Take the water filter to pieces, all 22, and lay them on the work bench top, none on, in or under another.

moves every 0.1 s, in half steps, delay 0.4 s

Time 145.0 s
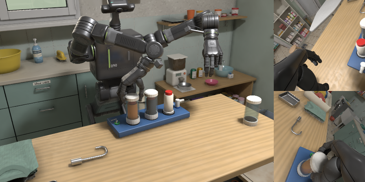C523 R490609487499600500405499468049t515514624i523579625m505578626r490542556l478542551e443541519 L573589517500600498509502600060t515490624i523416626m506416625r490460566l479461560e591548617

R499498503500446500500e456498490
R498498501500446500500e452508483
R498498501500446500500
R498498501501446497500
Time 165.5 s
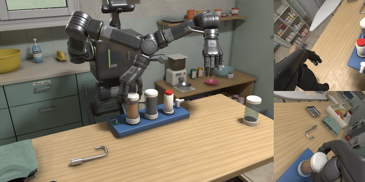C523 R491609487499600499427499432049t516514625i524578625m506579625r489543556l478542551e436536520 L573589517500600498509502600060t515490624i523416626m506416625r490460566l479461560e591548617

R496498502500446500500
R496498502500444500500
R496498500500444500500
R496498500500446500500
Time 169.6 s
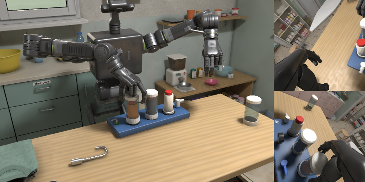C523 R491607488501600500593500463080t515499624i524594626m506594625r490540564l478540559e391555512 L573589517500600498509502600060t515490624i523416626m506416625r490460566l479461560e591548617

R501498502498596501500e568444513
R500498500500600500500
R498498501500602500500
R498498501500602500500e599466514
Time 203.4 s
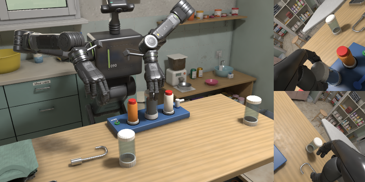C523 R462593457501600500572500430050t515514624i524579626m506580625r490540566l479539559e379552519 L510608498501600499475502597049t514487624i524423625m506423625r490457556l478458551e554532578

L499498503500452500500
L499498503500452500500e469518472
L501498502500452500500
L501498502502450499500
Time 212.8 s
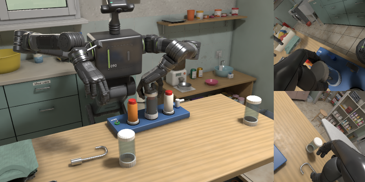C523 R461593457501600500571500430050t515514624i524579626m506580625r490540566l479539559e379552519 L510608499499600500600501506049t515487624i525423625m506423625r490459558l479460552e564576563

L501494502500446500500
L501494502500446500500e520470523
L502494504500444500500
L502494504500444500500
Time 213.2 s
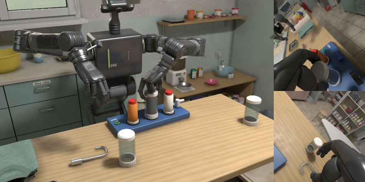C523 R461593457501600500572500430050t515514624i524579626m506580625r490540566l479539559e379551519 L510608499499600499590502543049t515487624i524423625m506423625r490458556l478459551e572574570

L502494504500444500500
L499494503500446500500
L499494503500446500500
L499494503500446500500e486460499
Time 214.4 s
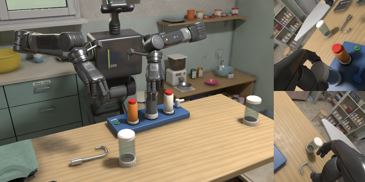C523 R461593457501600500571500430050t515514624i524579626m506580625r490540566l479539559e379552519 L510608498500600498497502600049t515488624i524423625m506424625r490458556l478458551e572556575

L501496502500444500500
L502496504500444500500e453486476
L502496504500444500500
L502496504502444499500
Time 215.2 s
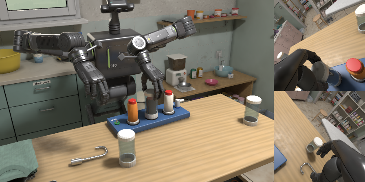C523 R461593457501600500571500430050t515514624i524579626m506580625r490540566l479539559e379551519 L510608497501600499429502570049t515488624i524424625m506424625r490458556l478458551e556549566

L502496504500444500500t505464491m500518495r499499500
L502496504501444502500e463532474
L502494504503446501500
L504496503501446502500
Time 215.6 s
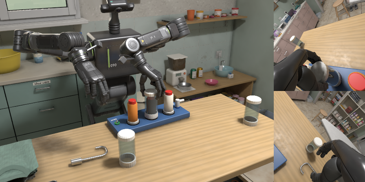C523 R461593457501600500571500430050t515514624i524579626m506580625r490540566l479539559e379551519 L510608497502600500408502538049t514488624i524424625m506424625r490458556l478458551e547550561

L504496503500444500500e453510485
L503494501500450500500e454496491
Re501504497 L503494501500462500500e459490495
L503494501498476501500
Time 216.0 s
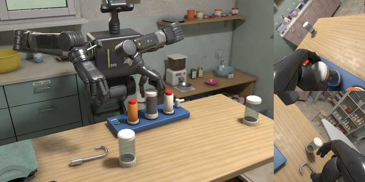C523 R462593457501600500571500430050t515514624i524579626m506580625r490540566l479539559e379551519 L511608497502600501400502501049t515488624i524424625m506424626r490457556l478458551e540554557

L502496504
hold
L504496503501500502500
hold
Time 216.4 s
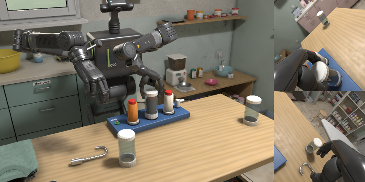C523 R461593457501600500572499430050t515514624i524579626m506580625r490540566l479539559e379550519 L511608497502600501404502471049t514488624i524424626m506424626r490457556l478458551e532554555

hold
hold
L502496504t504472495i498514497m500513496
Lt501490499i499505499m500505499
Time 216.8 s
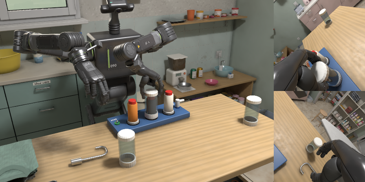C523 R461593457501600500571500430050t515514624i524579626m506580625r490540566l479539559e379552518 L511608497502600501405502468049t515488624i524424626m506424626r490457556l478458551e531555555

Lt500501500i500499500m500499500
Lt500501500i500499500
Lt500501500i500498500m500498500
Lt500501500i500498500m500498500
Lt500503500i500495500m500494500r500501501l500501501
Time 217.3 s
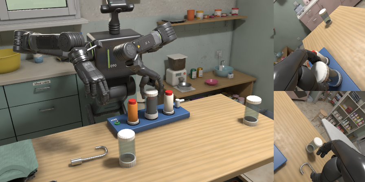C523 R461593457501600500571500430050t515514624i524579626m506580625r490540566l479539559e379552518 L511608497502600501405502468051t515489624i524423625m505424626r490457556l478458551e531555555

Lt500507500i500490500m501489500r500501504
Lt500510500i500486500m501485500l501502505
Lm501489499r500501507l501501504
Lt500504500
Lr500501505l501501503
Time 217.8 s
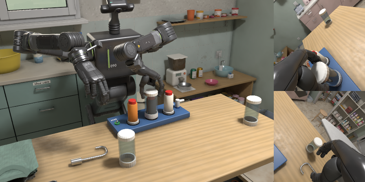C523 R461593457501600500572500430050t515514624i524579626m506580625r490540566l479539559e379552518 L511608497501600501405502468057t515492624i524420626m505420626r490458556l478458551e531554555

L499496503500502500500t500499500r500500502
L496486502500514500500r500500502l500501503
L495476503500528500500
L496478502500540500500e525490509
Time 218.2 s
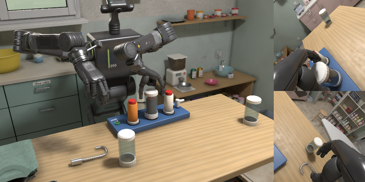C523 R461593457501600500571500430050t515514624i524579626m506580625r490540566l479539559e379552518 L511608497501600501405502468080t515502624i524407626m506406625r490459563l479460556e531554555

R502496504e502500499 L501490502500550500500e541504508
L503498501498570501500
L503504501500590500500e568484529
L503492501498600501500
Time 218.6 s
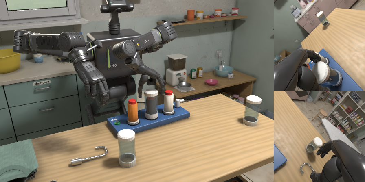C523 R461593457501600500571500430050t515514624i524579626m506580625r490540566l479539559e379552518 L510606497501600502403502477080t515501624i524406626m506406625r490459566l479462559e531553556

L501498506500602500500
L500498504500602500500
L500498504501602502500
L500498504501602502500
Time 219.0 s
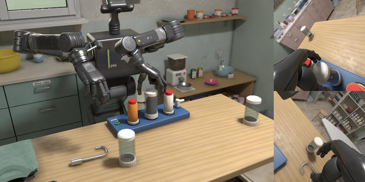C523 R462593457501600500571500430050t515514624i524579626m506580625r490540566l479539559e379552518 L510605496502600501403502524080t515501624i524406626m506406625r490459566l479461559e542551559

L502498504499602503500
L502498504498602501500e568538541
L502498504499602503500
L501498502499600503500
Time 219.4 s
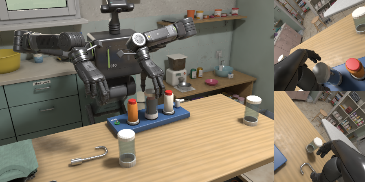C523 R461593457501600500572500430050t515514624i524579626m506580625r490540566l479539559e379552518 L509605498502600500442501582080t515501624i524406626m506406625r490459566l479461559e559551567

L502496499499600503500
L503498501501598502500
L503498501501598502500e491550480
L501498502500600500500
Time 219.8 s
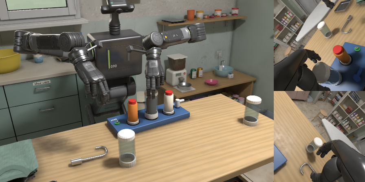C523 R462593457501600500571500430050t515514624i524579626m506580625r490540566l479539559e379552518 L509605499501600499510501599080t515501624i524406626m506406625r490459566l479461559e573559575

L501498502498602501500
L499502503498604501500
L499500503498602501500e426504443
L499498503500588500500
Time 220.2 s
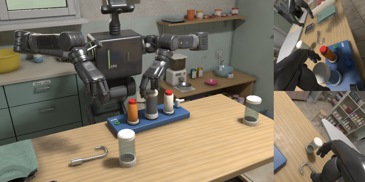C523 R462593457501600500571500430050t515514624i524579626m506580625r490540566l479539559e379552518 L510604499500600499571501570080t515501624i524406626m506406625r490459566l479461559e575570574

L502496504500568500500
L502508504500550500500
L504518503499540498500
L504518503499526498500
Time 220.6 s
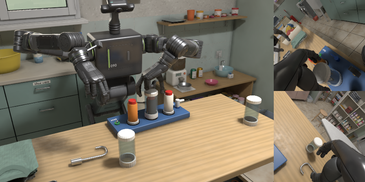C523 R462593457501600500571500430050t515514624i524579626m506580625r490540566l479539559e379551518 L511605499498600499600502507080t515501624i524406626m506406625r490459566l479461559e565575564

hold
hold
Lt500499500i500501500m500502500
Lt500495500i500504500m500505500
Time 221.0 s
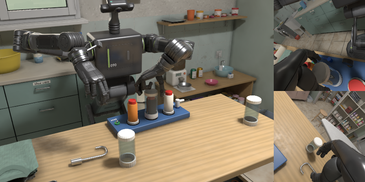C523 R461593457501600500571500430050t515514624i524579626m506580625r490540566l479539559e379551519 L511606498497600500595502468080t515501624i524406626m506406625r490459566l479461559e553575558

Lm500505500
Lt500495500i500504500m500505500
Lt500495500i500504500m500505500
Li500504500m500505500
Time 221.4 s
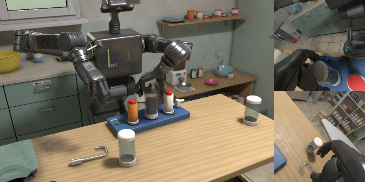C523 R462593457501600500572500430050t515514624i524579626m506580625r490540566l479539559e379551519 L511608498498600500593502463078t515500624i524407626m506407625r490459566l479461559e552575557

Lt500496500i500504500m500505500
Lt500496500i500505500m500505500
Lt500496500m500505500
Lt500496500i500505500m500505500
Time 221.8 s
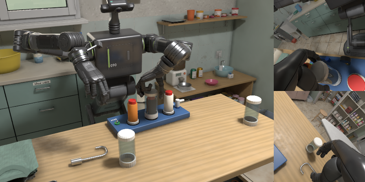C523 R461593457501600500571500430050t515514624i524579626m506580625r490540566l479539559e379551519 L511608498498600500593502463066t515494624i524412626m506413625r490459566l479461559e552575557

Lt500496500i500505500m500505500
Lt500496500i500505500m500499500
Lt500498500i500501500m500501500
Lt501485498i499507499m500508498r500500498l500499499
Lt502472495i498513498m500515497r500500497l501499498
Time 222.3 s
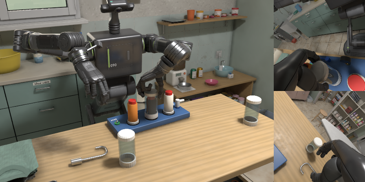C523 R461593457501600500571500430050t515514624i524579626m506580625r490540566l479539559e379551519 L511607498498600500593502463055t515488624i524419626m506419625r490459566l479461559e552575557

Lt503466492i498518497m499518495l501499497
Lr500500497
Lt503466491i498519497m499519495r500500497l500500498
L501496502500496500500m500519495l500500498
L499496503500486500500r500500497l500500498
L499496503500472500500l500499498e531500515
L500496504500458500500
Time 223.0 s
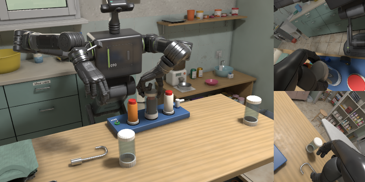C523 R462593457501600500571500430050t515514624i524579626m506580625r490540566l479539559e379551519 L511608498498600500593502463050t515485624i524421625m506421625r490459563l479460556e552575557

L500496504500450500500t502465491r500499497l500499498
L500496504498446501500
L500498504498446501500e549498532
L500498504498446501500r500499498l500499499
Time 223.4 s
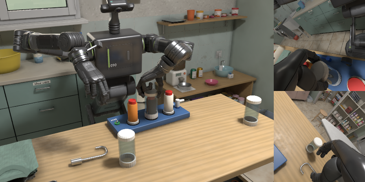C523 R462593457501600500572500430050t515514624i524579626m506580625r490540566l479539559e379551518 L511607498498600500596502472049t515486624i524421625m506421625r490460560l479460554e555575559

L500498504501444502500
L499498503501444502500
L499500503500446500500e529482528
L499500503500446500500
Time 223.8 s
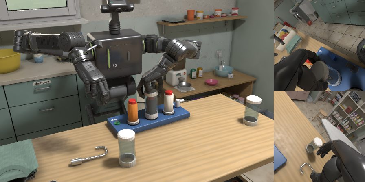C523 R462593457501600500571500430050t515514624i524579626m506580625r490540566l479539559e379552518 L511607499499600499600501508049t514486625i524421625m506421625r490459557l478459552e566576565

L499500503500446500500
L501498502500444500500
L501498502500444500500t505465491r500499500
L501498502500444500500e503460514
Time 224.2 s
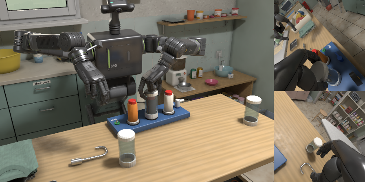C523 R462593457501600500572500430050t515514624i524579626m506580625r490540566l479539559e379552518 L510607499499600499589501545049t513486624i524422625m506421625r490458556l478458551e573573571

L501498502500444500500
L501498502500444500500
L502498504500444500500
L502498504500446500500
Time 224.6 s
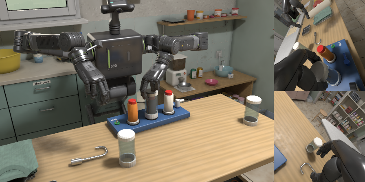C523 R462593457501600500571500430050t515514624i524579626m506580625r490540566l479539559e379552518 L510607499500600499566501575049t513486624i524422626m506421625r490458556l478458551e576568575

L500498504500446500500
L500498504500444500500e474468489
Re502498499 L500498504500444500500
L500498504500444500500
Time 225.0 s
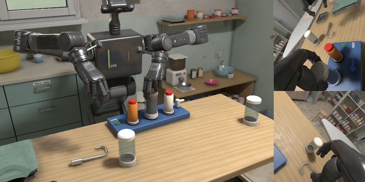C523 R461593457501600500571500430050t515514624i524579626m506580625r490540566l479539559e379552518 L510607498500600498533501594049t514486625i524422626m506421625r490457556l478458551e575560577

L500500504500446500500
L500500504500444500500
L500500504500444500500
L499500503502444499500
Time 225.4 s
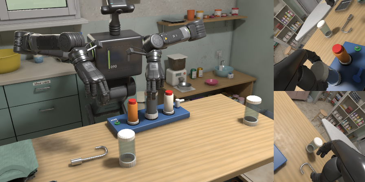C523 R461594457500600500571500430050t515514624i524579626m506580625r490540566l479539559e379552518 L509607498501600498495502600049t514486625i524421626m506421625r490457556l478458551e570554575

L499500503502446499500
L497500504500446500500
L497500504500444500500
L497500504501444502500e448496476
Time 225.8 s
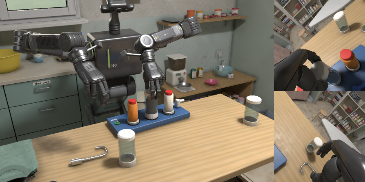C523 R461593457501600500571500430050t515514624i524579626m506580625r490540566l479539559e379552518 L509607498501600498458502591049t515486625i524421626m506421625r490457556l478458551e563550570

L497500504501444502500
L497498504500446500500
L499498503502446499500
L499500503501446502500
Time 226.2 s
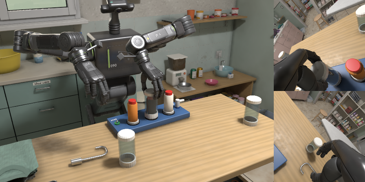C523 R462593457501600500572500430050t515514624i524579626m506580625r490540566l479539559e379552518 L509607497502600499427502569049t514486625i524421626m506421625r490457556l478458551e554549565

L499500503501444502500e462532473
L497500504501446502500
L497500504500446500500
L497500504500446500500
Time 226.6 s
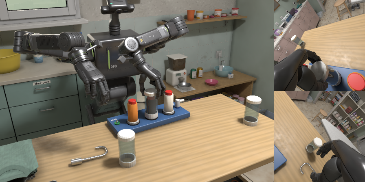C523 R462593457501600500571500430050t515514624i524579626m506580625r490540566l479539559e379552518 L510607497502600500407502536049t514486625i524421626m506421625r490457556l478458551e544549561

L499500503501448502500e454508486
L499500503501458502500e458496493
L499498503500472500500
hold
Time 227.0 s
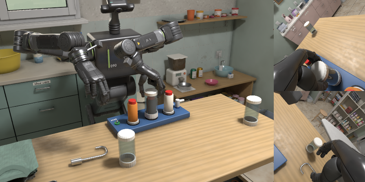C523 R462593457501600500571500430050t515514624i524579626m506580625r490540566l479539559e379552518 L510607497502600500400502499049t514486625i524421626m506421625r490457556l478458551e537554556

L499500503501496502500
hold
hold
hold
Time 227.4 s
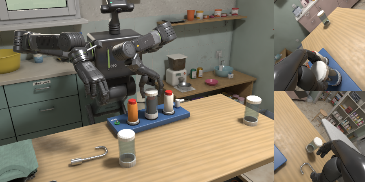C523 R461593457501600500571500430050t515514624i524579626m506580625r490540566l479539559e379552518 L510607497502600501405502470049t514485625i524421626m506421625r490457556l478458551e530554555

L500500504t503473494i498514498m500514497
Lt501491499i499505499m500505499
Lt500501500i500499500m500499500
Li500499500m500499500
Lt500502500i500499500m500498500
Lt500502500i500498500m500498500
